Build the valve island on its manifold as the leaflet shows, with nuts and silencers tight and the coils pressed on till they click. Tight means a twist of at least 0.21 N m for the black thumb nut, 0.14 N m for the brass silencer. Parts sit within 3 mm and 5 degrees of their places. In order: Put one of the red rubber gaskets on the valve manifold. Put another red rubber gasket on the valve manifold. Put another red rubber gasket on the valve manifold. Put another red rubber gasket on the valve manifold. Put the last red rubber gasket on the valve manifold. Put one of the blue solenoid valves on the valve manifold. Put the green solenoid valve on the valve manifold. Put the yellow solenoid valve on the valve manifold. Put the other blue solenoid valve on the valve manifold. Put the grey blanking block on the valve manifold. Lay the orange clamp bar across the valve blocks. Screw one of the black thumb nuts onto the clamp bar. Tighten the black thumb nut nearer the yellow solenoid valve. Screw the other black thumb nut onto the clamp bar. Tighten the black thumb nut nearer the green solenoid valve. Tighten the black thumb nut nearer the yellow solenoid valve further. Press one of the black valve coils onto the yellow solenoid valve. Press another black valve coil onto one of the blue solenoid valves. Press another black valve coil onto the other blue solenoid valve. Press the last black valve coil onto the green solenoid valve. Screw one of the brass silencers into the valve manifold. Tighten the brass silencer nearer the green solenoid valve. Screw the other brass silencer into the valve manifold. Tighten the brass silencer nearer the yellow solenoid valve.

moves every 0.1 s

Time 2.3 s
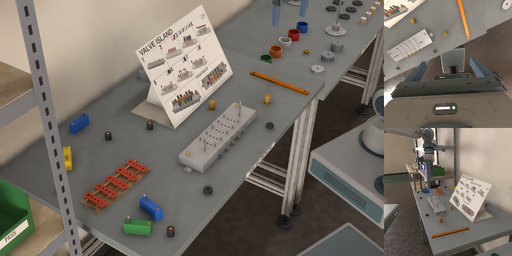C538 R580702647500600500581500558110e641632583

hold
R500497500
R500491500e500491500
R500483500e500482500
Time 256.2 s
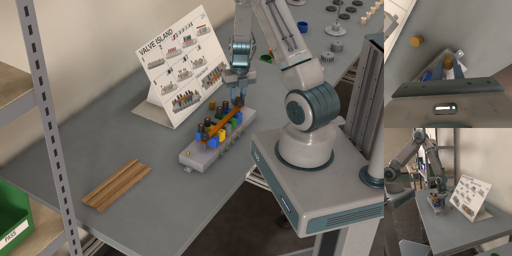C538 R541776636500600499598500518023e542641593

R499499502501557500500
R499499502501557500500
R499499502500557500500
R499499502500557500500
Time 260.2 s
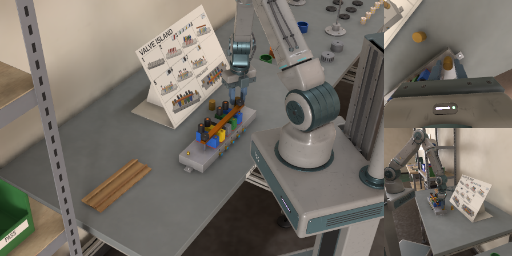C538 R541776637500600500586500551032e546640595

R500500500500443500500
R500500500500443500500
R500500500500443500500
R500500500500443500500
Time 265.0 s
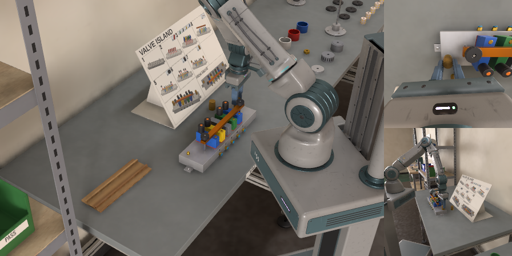C538 R541776637500600500450500413023e519651583

R501500500
hold
hold
hold
R501500500500524500500
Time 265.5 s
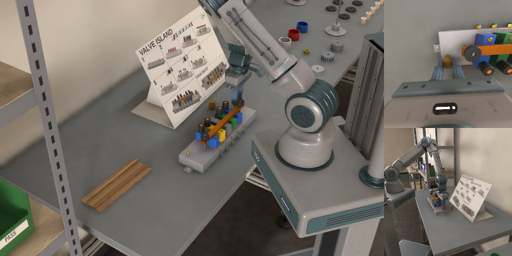C538 R541776637499600500448500415023e519651583

R501500500500545500500
R500500500500535500500
R499500501500514500500
hold
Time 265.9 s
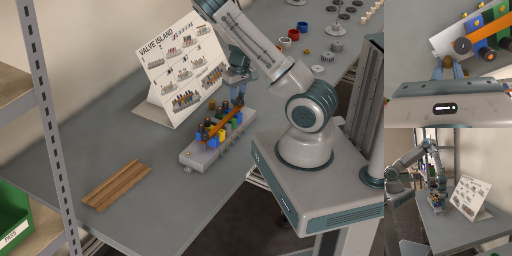C538 R541776637500600500417500444023e515654582

hold
R500500500500500500510
R500500500500500500509e497503499
hold
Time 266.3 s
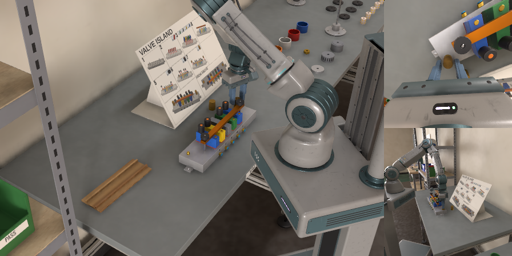C538 R541776637500600500417500444033e515655581

hold
hold
hold
R499490500
R499480500500499500500
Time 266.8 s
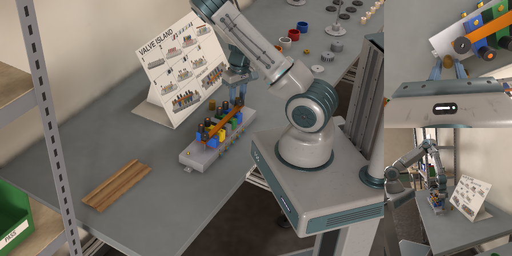C538 R541774637500600500417500445032e514654581

R496480501500492500500
R492487502500483500500
R485494505500471500500
R479499507500461500512
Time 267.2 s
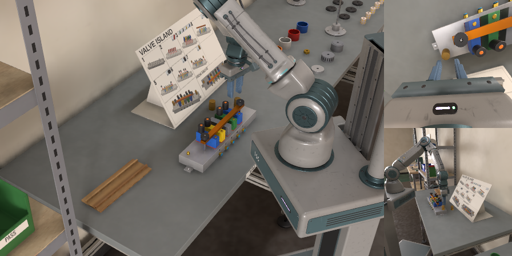C538 R537768638500600500433500426032e516650578

R476502508500455500500
R475503508500453499500
R476503508500453500500
R476504508500454500500
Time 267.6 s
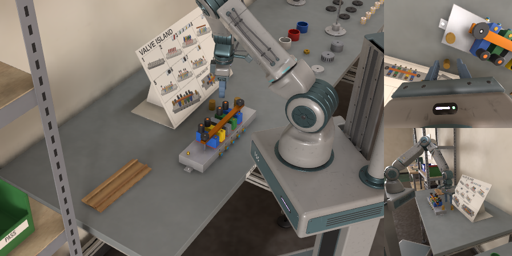C538 R527769642500600500495500400044e518649580

R479506507500459500500
R483509505500467500500
R490512503500480501500
R496512502500491501500
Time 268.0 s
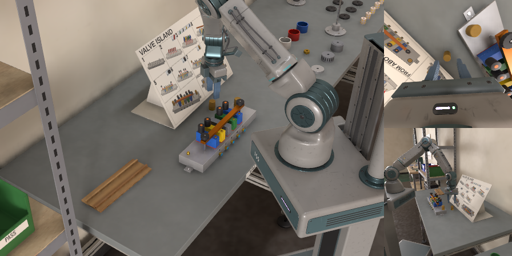C538 R520773644500600500542500409044e519651583

R498509501
R499505500
hold
R501501500
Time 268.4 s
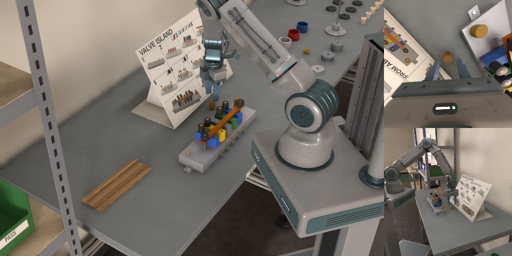C538 R519776644500600500545500411044e518653585

hold
hold
hold
R500505500
R500511500
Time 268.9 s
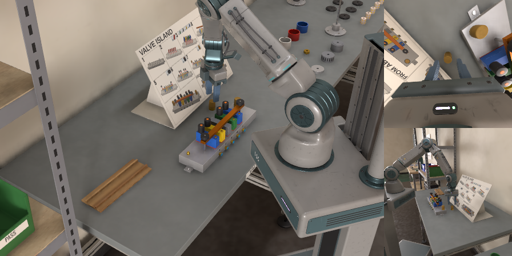C538 R520777644499600500544500410044e518653585

R500518500501500499500
R500521500
R499515499500499500500
R500506500
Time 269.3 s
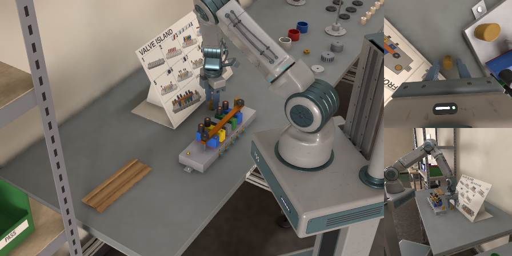C538 R519784644500600500545500411044e517658588

hold
hold
R499500500500500500460
R500500500500500500460
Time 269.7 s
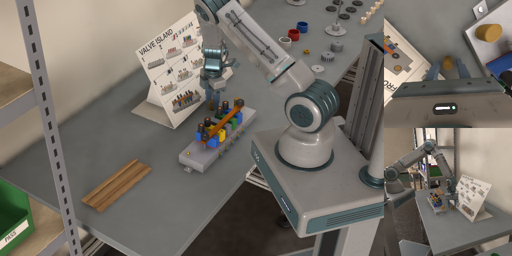C538 R519785644500600500545500411029e517658588

R500500500500500500471
hold
hold
hold
R500492499500498500500
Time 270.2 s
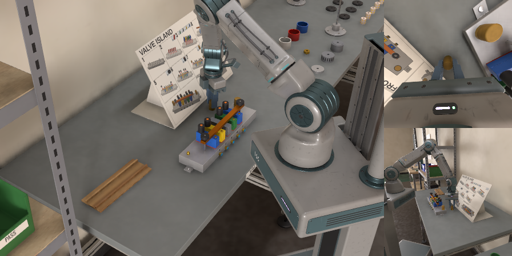C538 R519784644500600500545500411023e517658588

R498484497500494500500
R495483491500484500500
R492487486500472500500
R489491482500462500500
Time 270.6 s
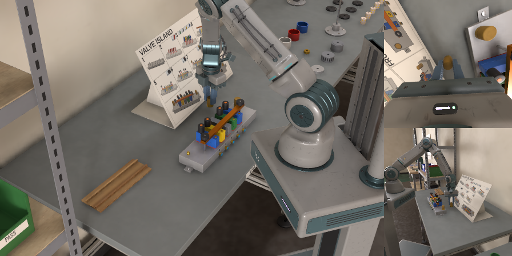C538 R517778640500600500570500429023e519652585

R487494479500456499500
R486495477500454499500
R486494477500453500500
R486494478499453500500
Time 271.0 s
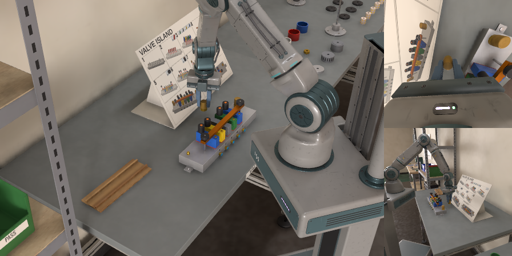C538 R511776630500600500599500490023e523645582

R487494478499453500500
R486495478500453500500
R486495477500453500500
R486494477500453500500
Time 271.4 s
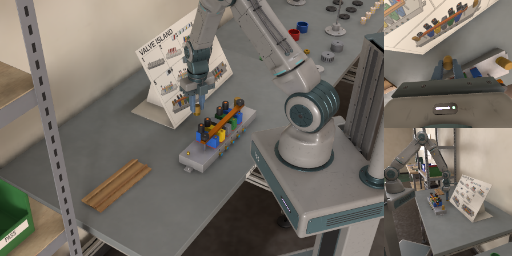C538 R505773621500600500582500557023e527641580

R486494477500453500500
R486494478500453500500
R486495478500453500500
R486495478500453500500
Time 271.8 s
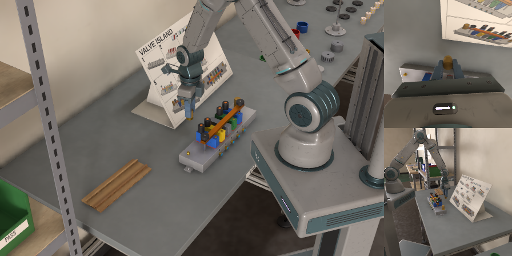C538 R500771613500600500534500594023e530637578

R487495477500453500500
R487494477500453499500
R486494477500453499500
R486495477500453500500
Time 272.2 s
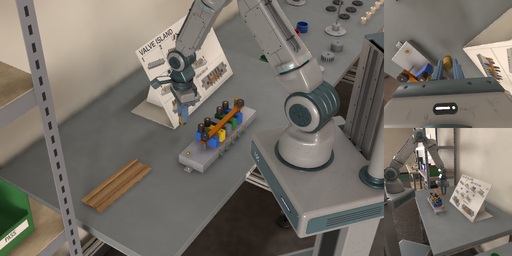C538 R493769602500600500456500590023e531635576

R487495478500453500500
R488494479500453500500
R490495478499453500500
R495496478499453500500
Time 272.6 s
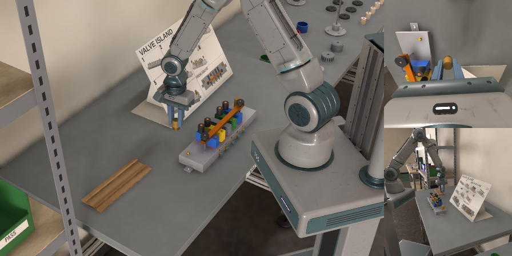C538 R488767592500600500408500540023e533634577

R499497479500453500500
R502497478500453500500
R506498478500453500500
R511499479500453500500
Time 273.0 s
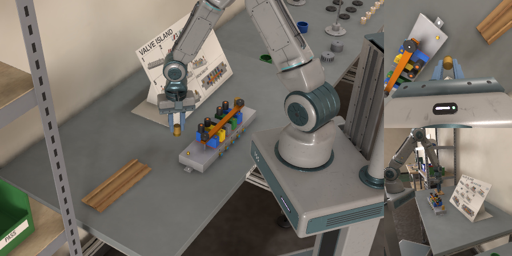C538 R489766584500600500402500480023e536633577

R514500480500453500500
R516500480499454500500
R516501480499455500500
R513505484500463500500
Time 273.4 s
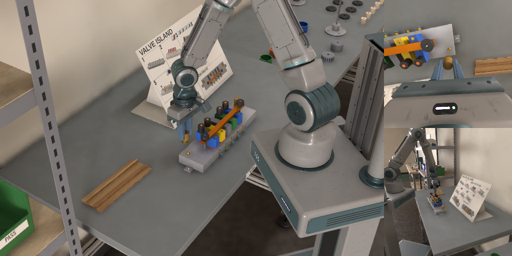C538 R496766575500600500444500417023e541631579

R510509488500472500500
R506512493500484499500
R502513498500494499500
R500510499500499500500
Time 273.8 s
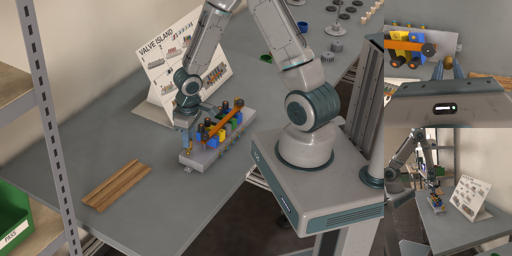C538 R498771572500600500461500408023e538633580

R500505500
R501502500
R500501500
hold
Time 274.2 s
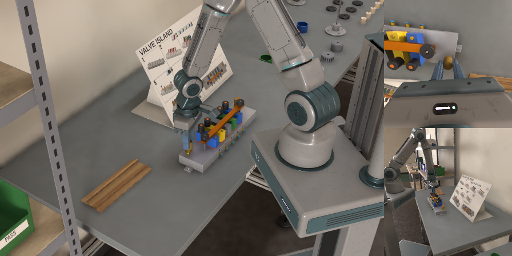C538 R498772572500600500461500408023e536634580

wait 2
R499500499
R498500499
R498500499
hold
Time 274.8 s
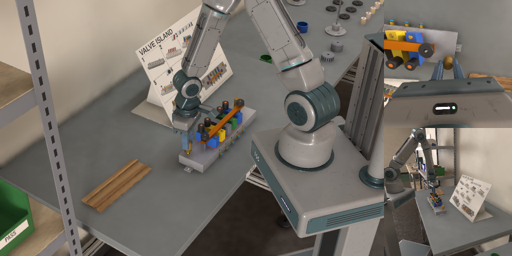C538 R498772572500600500461500408023e536634580

hold
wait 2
R500501500
R501502501
R501505501
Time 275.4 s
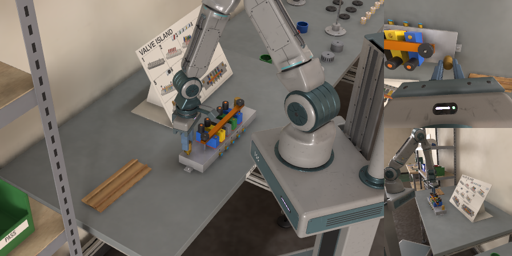C538 R498773572500600500461500408023e536635580

R501507500
R500507500
R499505500
hold
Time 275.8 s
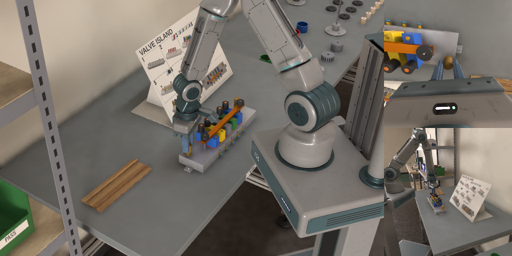C538 R498775572500600500461500408023e533636580

hold
R499502500500523500500
R499502500500546500500
R499502500500556500500
